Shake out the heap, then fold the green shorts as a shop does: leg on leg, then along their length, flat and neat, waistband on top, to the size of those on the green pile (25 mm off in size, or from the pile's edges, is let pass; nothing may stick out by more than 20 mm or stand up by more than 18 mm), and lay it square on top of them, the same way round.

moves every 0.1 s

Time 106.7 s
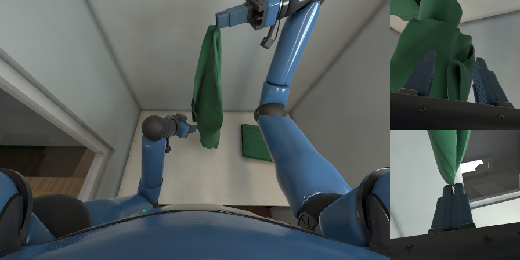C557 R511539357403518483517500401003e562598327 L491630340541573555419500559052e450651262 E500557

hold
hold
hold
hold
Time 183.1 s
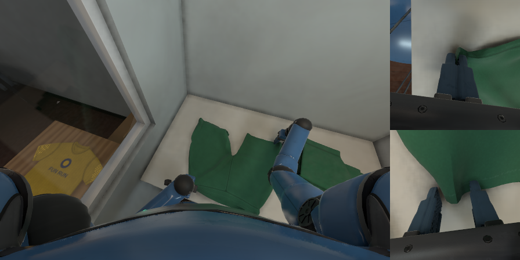C557 R630701353503600509406500533041e580639284 L490699288506598516533483593003e424650229 E500557

R500501500
R500502500
R500501500500500500487
hold
hold
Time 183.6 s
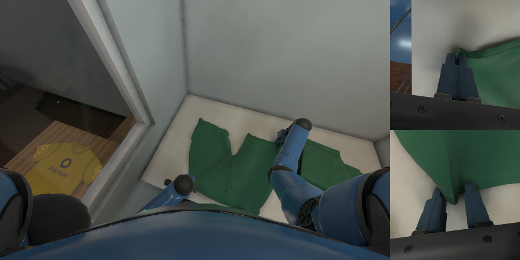C557 R630702353503600509406500533028e580639284 L490699288506598516533483593003e424650229 E500557

R501502500500500500497
hold
hold
R500502500500500500490
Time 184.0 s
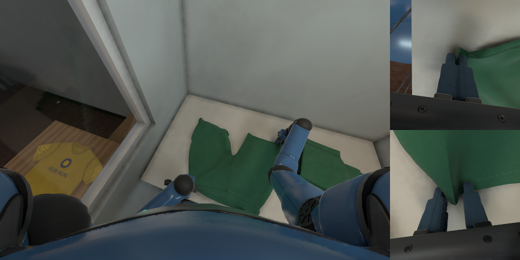C557 R630702353503600509406500533018e581639284 L490699288506598516533483593003e424650229 E500557

hold
R501503500500500499497
hold
R500502499
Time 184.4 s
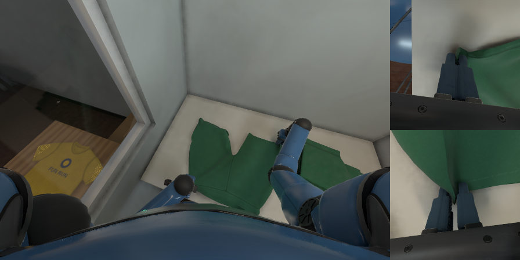C557 R630702354504599509406500533013e581639284 L490699288506598516533483593003e424650229 E500557

hold
R501503500500500500494
R501503499500500500494
R501502499
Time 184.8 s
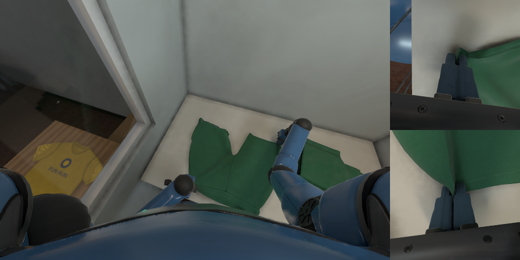C557 R630702353503599510406500533006e580639284 L490699288506598516533483593003e424650229 E500557

hold
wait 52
R500495500
R500489499
R500482500
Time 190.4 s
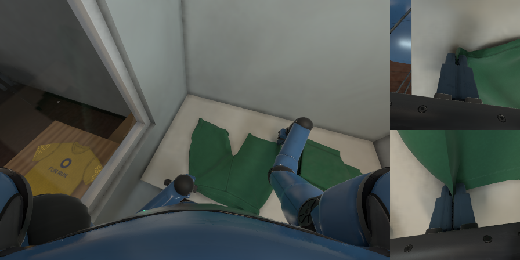C557 R629699353503599509406500533006e580639283 L490699288506599516533483593003e424650229 E500557

R499476500
R498473500
R498474500
R499474500
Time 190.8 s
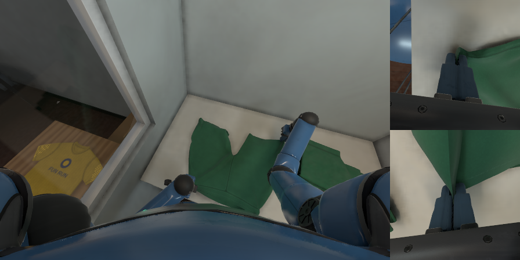C557 R629688353504599510406500533006e580639284 L490699288506598516533483593003e424650229 E500557

R500475501
R500480501
R499485500
R499492500
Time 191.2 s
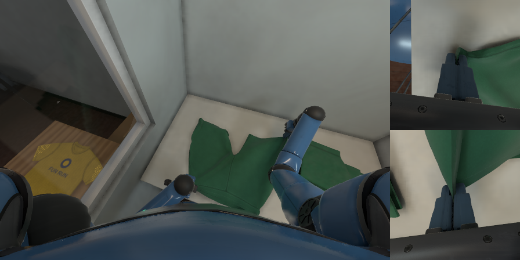C557 R628679353504599510406500533006e580638285 L490699288506598516533483593003e424650229 E500557

hold
hold
hold
hold
R501499500
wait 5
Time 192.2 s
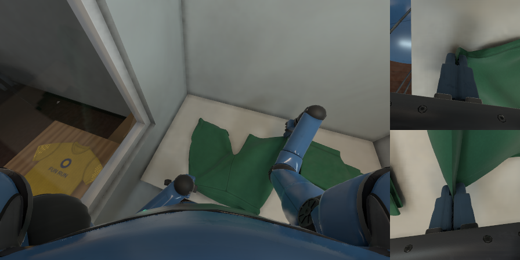C557 R629679353503599509406500533006e581638285 L490699288506598516533483593003e424650229 E500557

R503500495499500497500
R506501490498500493500
R509504487497500489500
R511505484495500486500
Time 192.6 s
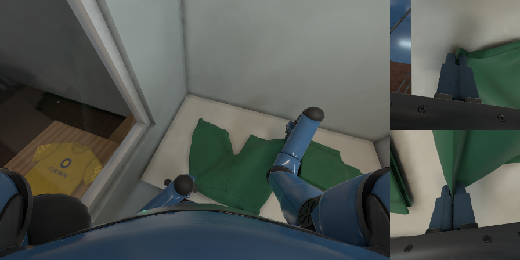C557 R631680350513599507406510533006e578640282 L490699288506598516533483593003e424650229 E500557

R511506485495500484500
R511508487495500485500
R509510490496500489500
R508512492498500494500
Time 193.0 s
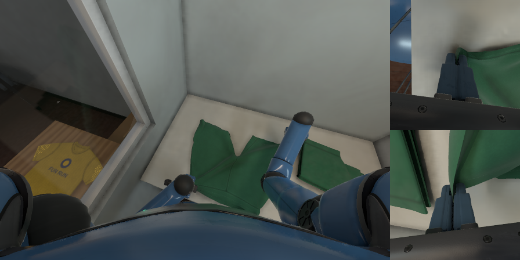C557 R636683344533594500411532532006e573643278 L490699288506598516533483593003e424650229 E500557

R506514495499500497500
R505516496
R502516499
R498513503
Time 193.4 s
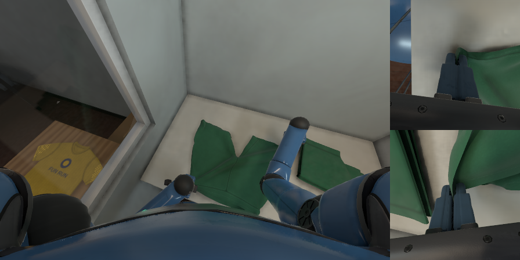C557 R638690342535593499411534532006e573644277 L490699288506598516533483593003e424650229 E500557

R494512508
R491511510
R490510512
R490508512
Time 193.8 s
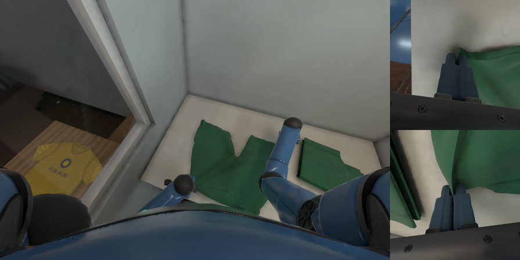C557 R634695347536593499411534531006e572644279 L490699288506598516533483593003e424650229 E500557

R490506512
R490505512
R491504510
R493502507
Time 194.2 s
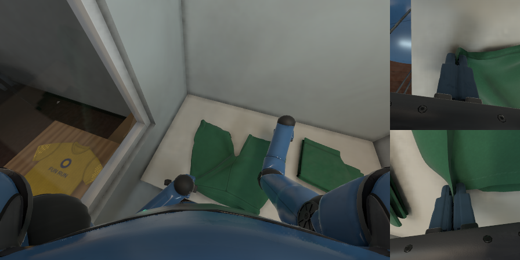C557 R630698352536593499411534531006e571642282 L490699288506598516533483593003e424650229 E500557

R497501503
hold
hold
R500499500500500500512
hold
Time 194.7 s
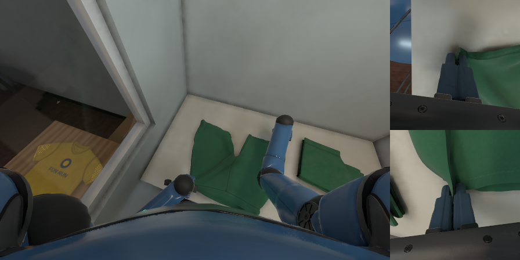C557 R629698352536593499411534531006e571642282 L490699288506598516533483593003e424650229 E500557

hold
R500500500
hold
hold
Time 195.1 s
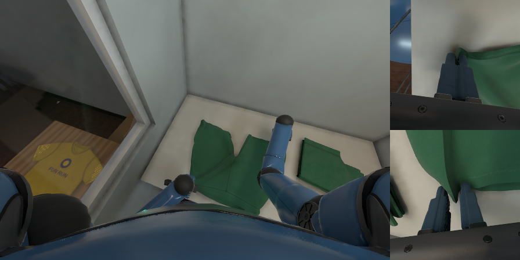C557 R629698352536593499411534531018e571642282 L490699288506599516533483593003e424650229 E500557

R500499500500500500519
R502498499
R504497499500500500524
R505494498
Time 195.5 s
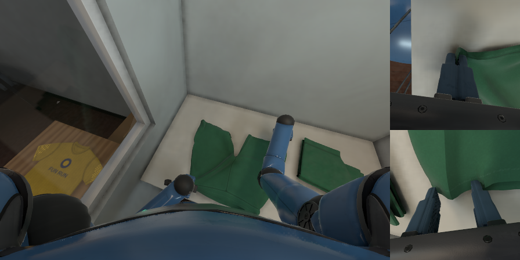C557 R630698352536593499411534531051e571642283 L490699288506599516533483593003e424650229 E500557

R505491498500500501500
R502487497502500505500
R498484497503500510500
R495482496503500513500
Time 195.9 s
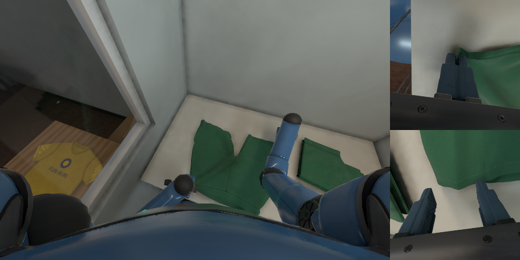C557 R631692351528596501409526532056e573642282 L490699288506599516533483593003e424650229 E500557

R493481497503500513500
R491481497502500512500
R488481497502500512500
R489484498502501510500
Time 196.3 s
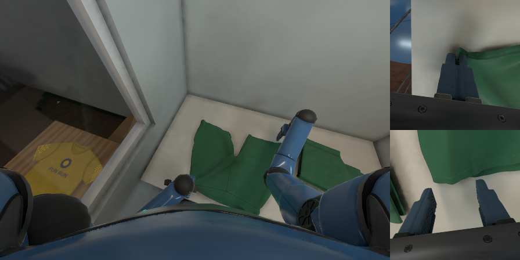C557 R627684350509599505406507533056e577641282 L490699288506599516533483593003e424650229 E500557

R490488499502500507500
R494494499501500504500
hold
hold
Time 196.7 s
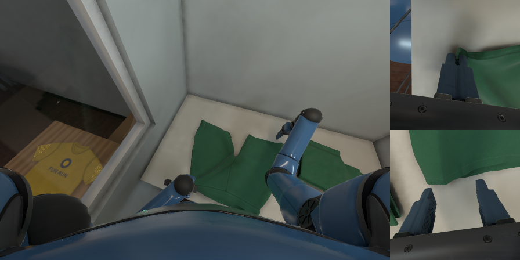C557 R624681349503600507406500533056e578641282 L490699288506598516533483593003e424650229 E500557

R490498504
R478496508501500500500
R466495512502499500500
R457494515502499499500 L499500500
